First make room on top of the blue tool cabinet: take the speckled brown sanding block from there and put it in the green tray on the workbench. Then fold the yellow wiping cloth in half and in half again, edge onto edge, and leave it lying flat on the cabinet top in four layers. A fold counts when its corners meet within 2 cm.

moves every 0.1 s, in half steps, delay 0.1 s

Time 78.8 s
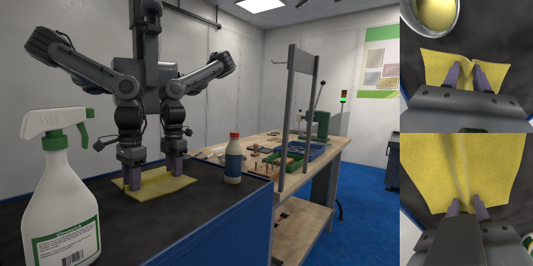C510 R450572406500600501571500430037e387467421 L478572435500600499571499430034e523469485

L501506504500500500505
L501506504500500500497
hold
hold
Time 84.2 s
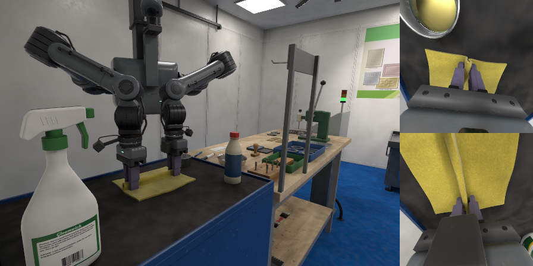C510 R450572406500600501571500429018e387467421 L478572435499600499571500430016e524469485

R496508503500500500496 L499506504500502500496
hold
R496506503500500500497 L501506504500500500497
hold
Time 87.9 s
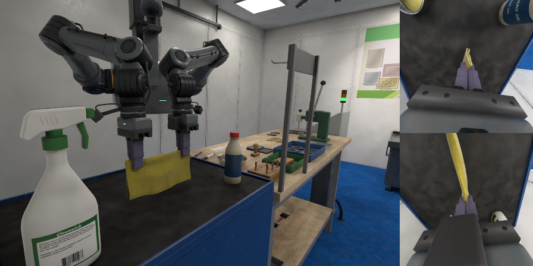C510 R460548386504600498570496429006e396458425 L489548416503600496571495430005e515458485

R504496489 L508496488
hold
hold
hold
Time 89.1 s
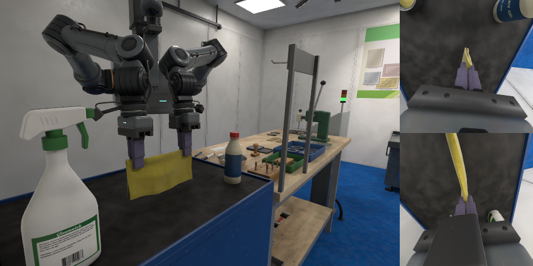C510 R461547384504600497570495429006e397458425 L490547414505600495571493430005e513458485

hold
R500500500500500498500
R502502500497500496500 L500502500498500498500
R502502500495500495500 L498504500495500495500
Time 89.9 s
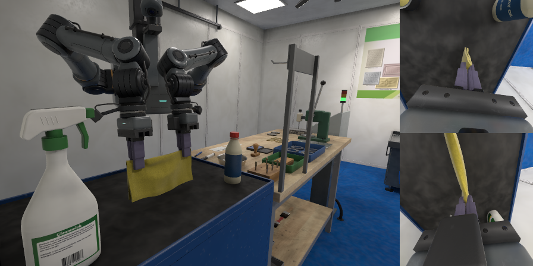C510 R461548384508599493570489429006e393458424 L490548414508599491571488430005e514458485

R496506503492500491500 L492506502492500491500
R496506503492500491500 L492506502492500491500
R499506504492500491500 L493508504493500493500
R499508504492500491500 L495508503493500493500
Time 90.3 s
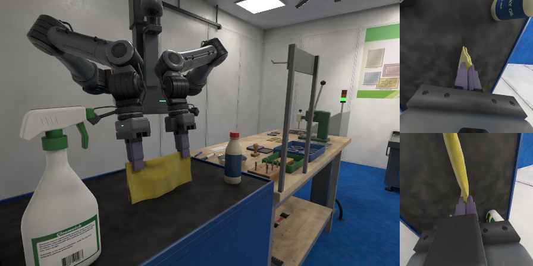C510 R461550385514598488569481430006e387458423 L489549414514598486570480431005e514457485

R493510507492500491500 L493510505492500491500
R492512510492500491500 L489510508492500489500
R488512511492500491500 L488512511490500490500
R486512513492500489500 L488512513490500492500e490494500
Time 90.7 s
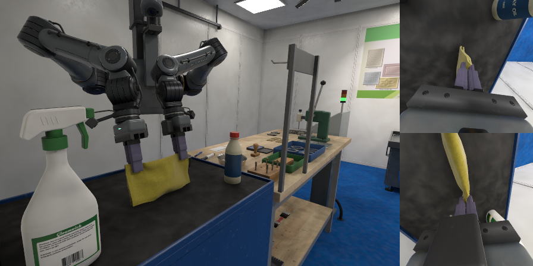C510 R460552386520596482568473431006e380460422 L487551415520596480568472433005e513457485

R485514515492500489500 L486514513492500491500
R483514516492500491500 L485516515492500491500
R483516516492500491500 L483518518492500491500
R483520518493500493500 L483518518492500491500
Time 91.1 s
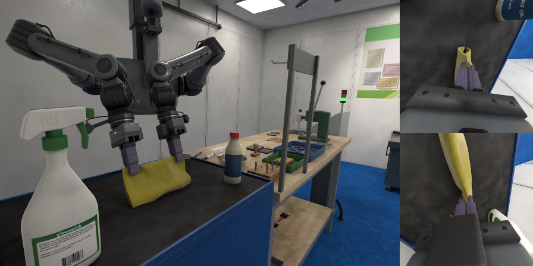C510 R456554389527593476565464433006e371462422 L484554418526593473566463435005e511457485

R482520520493500493500 L482518520495500493500
R480518520493500493500 L480518520495500493500
R480518520495500493500e470508502 L478520521495500493500
R481518518495500493500 L480522520495500493500
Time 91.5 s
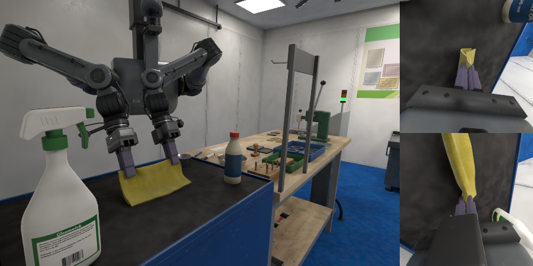C510 R452559393532590471563457436006e364465422 L480558422531590469564456437005e507458483

R483518516495500493500e468524502 L481520518493500495500
R483520518495500495500e464538501 L481518516493500495500
R483518518493500495500 L481516518495500493500
R481516516493500493500 L483516516495500493500
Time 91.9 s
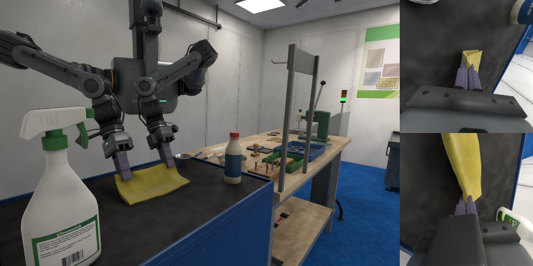C510 R448563397536587467561452437006e357470423 L475563426535587465562450439005e503460481

R483516516 L485516515
R485514517 L485514517498500498500
R487512515498500498500 L487512517
R485512515 L487512515
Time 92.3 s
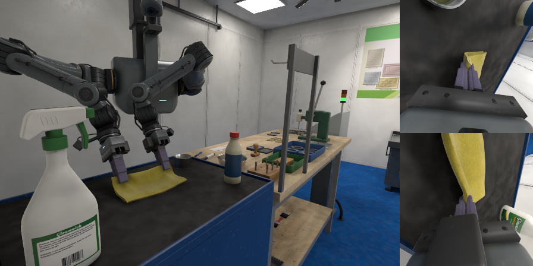C510 R445566401538585465560448439006e351474424 L472566430538585462560447441005e498462480

R485510515 L484510513
R486508513 L486508513
R491506508 L493504507
hold
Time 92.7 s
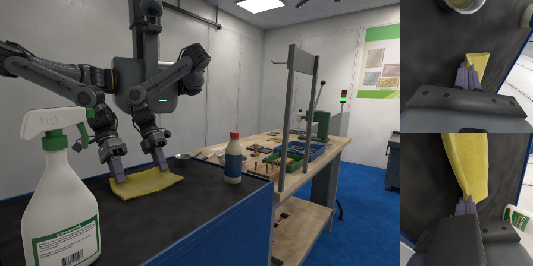C510 R441568404539585464559447439006e348475425 L469568433538585462560447441005e496464479

R502500500
hold
hold
hold
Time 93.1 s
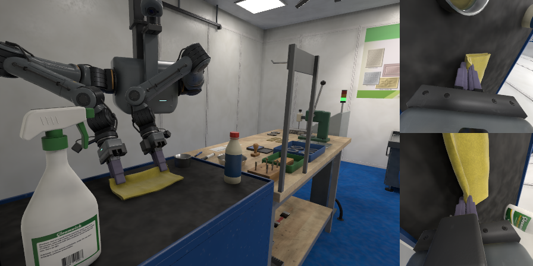C510 R441569404539585464559447439006e348476425 L469569433538585462560447441005e496464479

R500500500500500500520 L500500500500500500521
hold
hold
hold
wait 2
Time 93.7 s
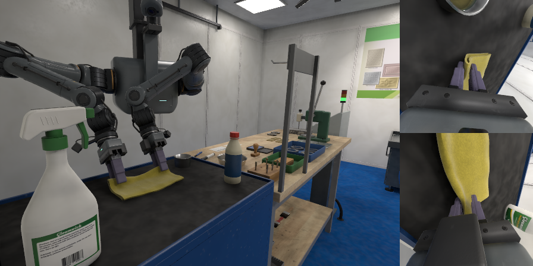C510 R441569404539585464559447439026e348476425 L469569433538585462560447441024e496464479

hold
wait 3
R491496506503500504503 L491496508502500502505
R482494512505500507505 L484492513505500505504
R480492514508498509500 L485490515508500509500
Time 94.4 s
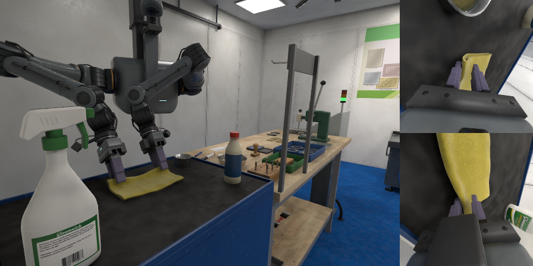C510 R440568405537586465560449439026e348475425 L467568435537585463561448440026e496464479

R486490513510498510506 L488488513510500510506e516486507
R490486510510500510500 L488486511510500510500
R491486508510500510500e516476499 L491486508510500510507
R493484507511500512500 L493486507510500510500
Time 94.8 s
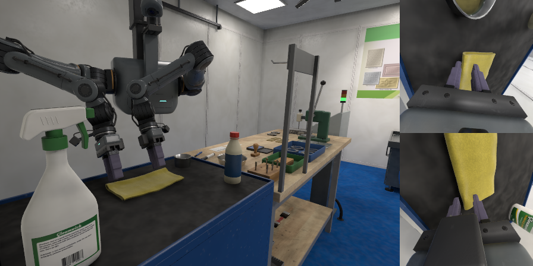C510 R437566408531591472564458436032e348472425 L464565437530590470564457437030e499461480

R495484505511500512503 L495484505513500512505
R496482503511500512500 L498482502513500512500
R498480500510500510500 L498482500510500510500
R500480500510500510500 L500482500508500511500
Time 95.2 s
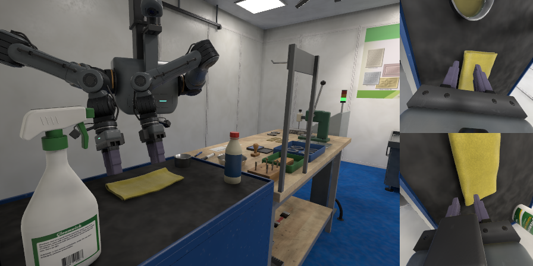C510 R436562409523595479567469433035e352467425 L464562438522595478567468433035e505460482

R500484498510500510503 L500482500508500511500
R504484499510500508500 L502482500510500508500
R504486497507500507500 L502484498507500507505
R502492498503500505500
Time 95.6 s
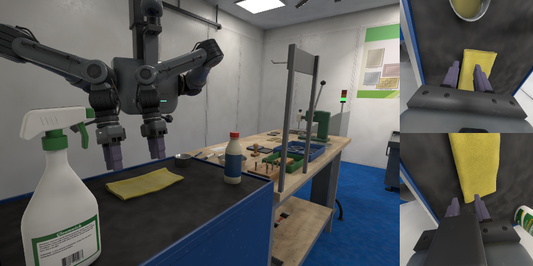C510 R436558409517598486569478431038e356464424 L464558438516597484569477432035e510459483

hold
L500500500
L500500500500500500497
R500500500
hold
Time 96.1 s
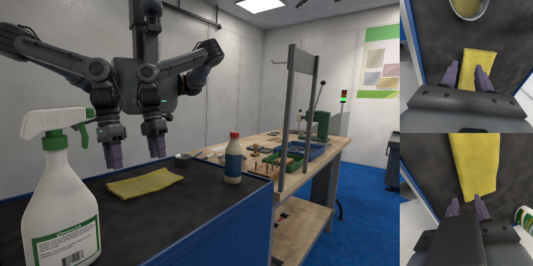C510 R436558408515598487569480431038e358463424 L464557438515598484570479431040e511458484

hold
hold
R497496495502500502505 L500500498504508501500
R494490489505500505500 L499500494507518505505
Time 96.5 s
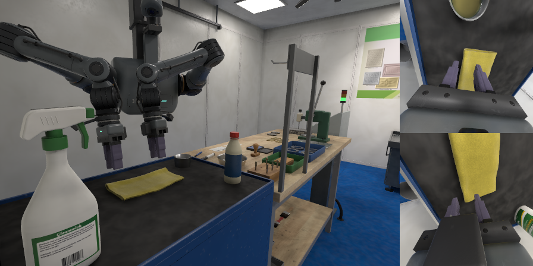C510 R436558409515598487569480431038e358463424 L464557438515598484570479431037e511458484

R493488485507500507500 L498500492509524506500
R493488483507500507508 L496500493509526506509
R490486482505500507500 L496500493509526506500
R488484480505500507504 L496500493509528506512
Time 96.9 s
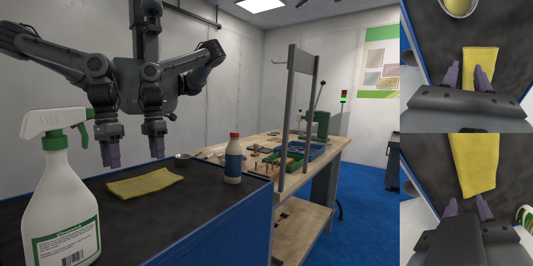C510 R435555406511599492570486430046e360462424 L463557437509599489558486420037e512459484

R490484480507500507500 L496500491509530504500e496494501
R488484480507500507505 L496500491509532504515
R488484480505500507500 L496500489509534504500
R488484480505500505504 L495500487507536505504
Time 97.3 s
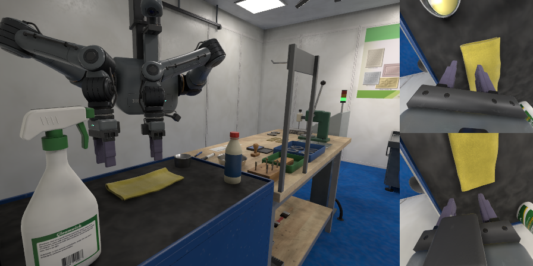C510 R432552401506600496571493429055e362460424 L462557435503600495538494408051e512458484

R487482478505502505500 L495500485507536503500
R485482476505502505505 L497498484505536503503
R485482474503500504500e507486505 L495498483502536502500
R487482474502500502506 L496500482502536500500
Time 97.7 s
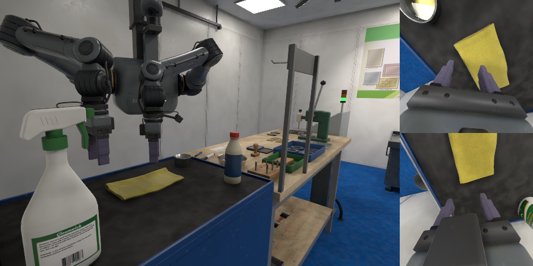C510 R429548396502600500570499429064e363458425 L461557432499600500512500401058e509458483

R485484476 L494502481502538502500e473492497
R485484476500500502505 L494504479500538502504
R485484476 L494508479500536500500
R485486476500500500506 L494508479500536500500
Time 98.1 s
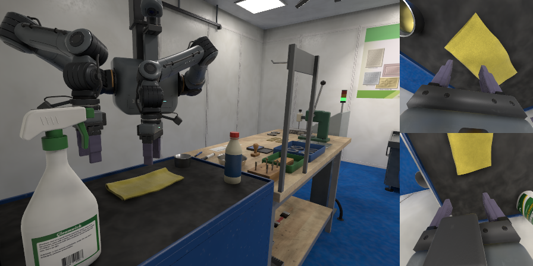C510 R426544391501600502570501429075e364456426 L460557428499600501483501401062e503457482

R483488475 L496508478500536500500
R485488476500500500505 L493510477500534500504e484518491
R488488480 L491512477500532500500e487528488
R488488480498500500504 L491512477498530500500e486528491
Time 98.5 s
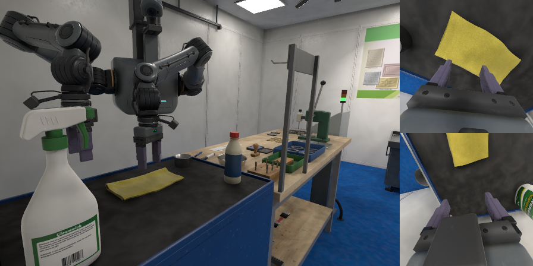C510 R422541386501600502570501429086e363455426 L459559423499600502457501410066e498459481

R486490480 L492512479498530500500e484526493
R488490482500500500504 L492512481498528500500
R489490484 L495510483498524500500e484516493
R491492485 L495510485500520500504
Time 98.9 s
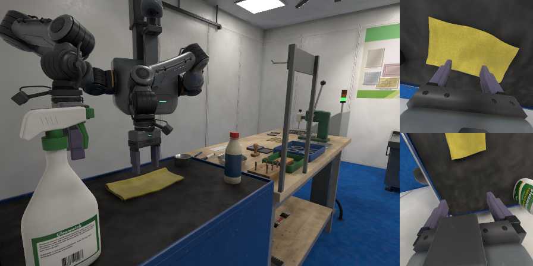C510 R420539382501600501570500429094e363454426 L458562419499600501438500422066e494464479

R494496491 L496506491500512500500
hold
hold
hold
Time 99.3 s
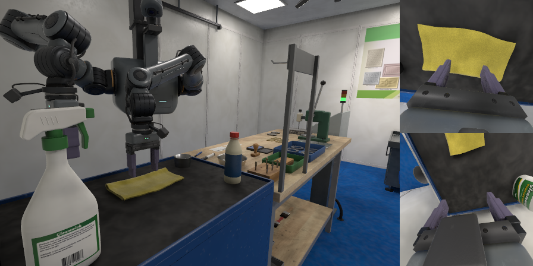C510 R418538380501600502570501429094e363454426 L457563417499600501430500428070e492466478

hold
hold
L500504500
L500510502500500500503
L498516502
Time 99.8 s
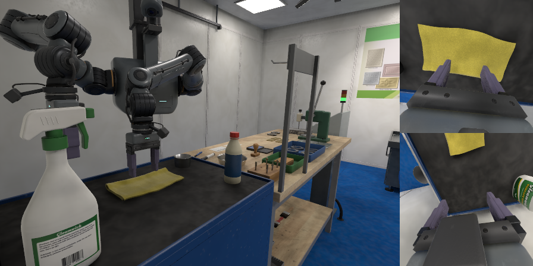C510 R418538380501600501570501429094e363454426 L457563417499600501430500428070e492466478

L500518502
L500518500498502500500e507518496
L500516500498502500503
L500514502500500500494
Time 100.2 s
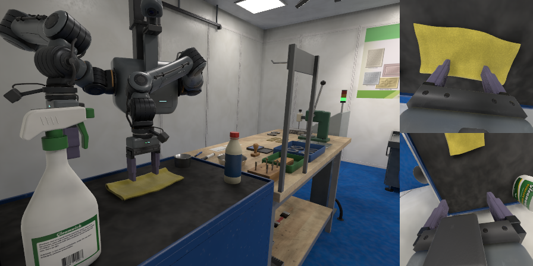C510 R418538380501600501570501429094e363454426 L457567417499600500430500429073e492469478

L500512500
hold
L500502500
hold
